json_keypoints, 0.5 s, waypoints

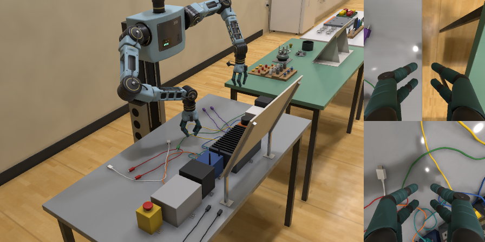R 341 -156 73, 0 1 -100, 70 71 1, 23, tips 19 -19 131, 19 19 131, -19 19 131, -19 -19 131. L 298 419 121, 0 0 -100, -1 100 0, 25, tips 19 21 131, 19 -21 131, -19 -21 131, -19 21 131. Base. Camera 1325 -1434 1051, -55 68 -49, 79 61 -6
{"right": {"points": [340.1, -156.4, 192.8, 325.7, -170.8, 72.6, 355.7, -140.4, 72.9], "thumb": [18.7, -19.5, 130.9], "index": [18.6, 19.4, 131.0], "middle": [-18.6, 19.5, 130.9], "ring": [-18.6, -19.2, 131.1]}, "left": {"points": [298.5, 418.8, 240.8, 298.3, 441.1, 120.7, 298.6, 395.9, 120.8], "thumb": [18.7, 20.6, 131.1], "index": [18.6, -20.8, 131.0], "middle": [-18.6, -20.8, 131.0], "ring": [-18.6, 21.0, 131.3]}, "base": [0.0, 0.0, 0.000]}

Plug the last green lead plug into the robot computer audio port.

{"right": {"points": [299.9, -206.0, 191.7, 281.3, -216.1, 71.6, 319.7, -195.5, 71.8], "thumb": [18.7, -19.4, 130.9], "index": [18.6, 19.8, 130.3], "middle": [-18.6, 20.4, 130.6], "ring": [-18.6, -19.4, 130.7]}, "left": {"points": [298.2, 418.4, 241.0, 298.1, 440.9, 121.0, 298.5, 395.7, 121.1], "thumb": [18.9, 20.8, 131.1], "index": [18.6, -21.4, 131.0], "middle": [-18.6, -20.9, 130.9], "ring": [-18.6, 21.3, 131.2]}}
